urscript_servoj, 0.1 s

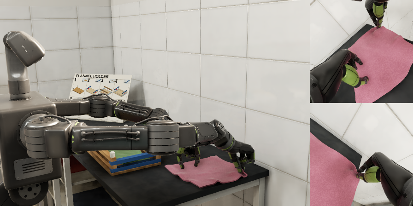R joints 91 37 -105 66 -119 38 -132, 712 -269 34, 21 0 -98, 98 0 21, 0, tips 15 39 126, 17 52 126, 6 43 75, -10 40 66, -22 39 60. L joints 84 3 -91 68 54 -61 64, 599 -98 17, 0 -11 -99, -98 21 -3, 25, tips 15 -19 124, 15 -75 126, 6 -43 75, -10 -40 66, -22 -39 60. Torso joints 305. Base. Camera -138 -1168 549, 47 85 -21, 87 -49 -3
servoj([1.5949, 0.6541, -1.8270, 1.1478, -2.0688, 0.6547, -2.3036]) # right
rq_move(255) # right
set_thumb([0.015, 0.039, 0.126]) # right
set_index([0.017, 0.052, 0.126]) # right
set_middle([0.006, 0.043, 0.075]) # right
set_ring([-0.010, 0.040, 0.066]) # right
set_little([-0.022, 0.039, 0.060]) # right
servoj([1.4625, 0.0537, -1.5883, 1.1831, 0.9414, -1.0582, 1.1199]) # left
rq_move(189) # left
set_thumb([0.015, -0.019, 0.124]) # left
set_index([0.015, -0.075, 0.126]) # left
set_middle([0.006, -0.043, 0.075]) # left
set_ring([-0.010, -0.040, 0.066]) # left
set_little([-0.022, -0.039, 0.060]) # left
set_torso([0.305])
set_base([0.000, 0.000, 0.0000])

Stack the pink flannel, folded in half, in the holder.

servoj([1.5947, 0.6520, -1.8265, 1.1431, -2.0646, 0.6539, -2.3080]) # right
rq_move(254) # right
set_thumb([0.017, 0.061, 0.116]) # right
set_index([0.021, 0.031, 0.116]) # right
set_middle([0.006, 0.043, 0.072]) # right
set_ring([-0.010, 0.040, 0.063]) # right
set_little([-0.021, 0.039, 0.058]) # right
servoj([1.4563, 0.0529, -1.5928, 1.1806, 0.9320, -1.0506, 1.1252]) # left
rq_move(197) # left
set_thumb([0.017, -0.022, 0.124]) # left
set_index([0.015, -0.074, 0.126]) # left
set_ring([-0.010, -0.040, 0.067]) # left
